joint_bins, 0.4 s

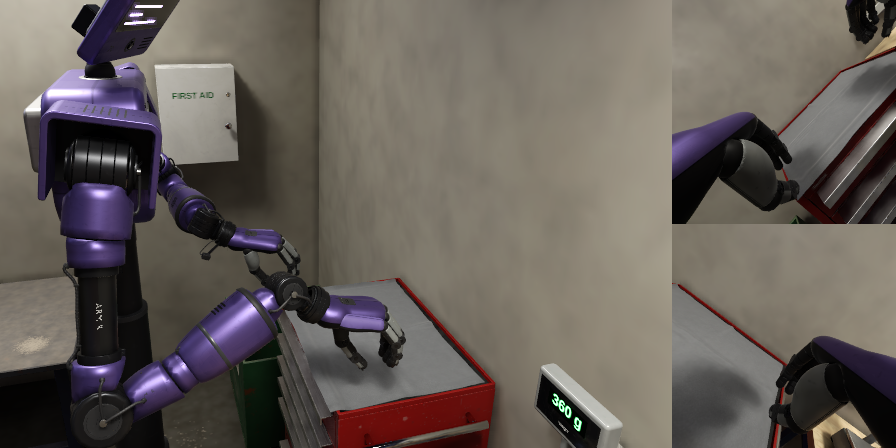R joints -10 18 -5 129 2 -63 17, 643 -370 180, 30 -1 -95, 95 -1 30, 38, tips 26 50 218, 37 114 219, 7 114 220, -22 115 213, -48 118 191. L joints 18 50 -75 133 -29 -70 74, 520 202 137, 40 -1 -92, -89 24 -39, 39, tips 26 -49 218, 37 -115 220, 7 -115 219, -22 -115 213, -48 -119 191. Torso joints 793. Camera 160 -1558 1049, 28 89 -36, 95 -30 1

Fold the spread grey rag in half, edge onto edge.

82 118 126 144 87 166 134 57 128 128 128 128 128 128 128 128 128 128 128 128 128 128 128 133 122 124 124 130 120 124 59 128 128 128 128 128 128 128 128 128 128 128 128 128 128 128 128
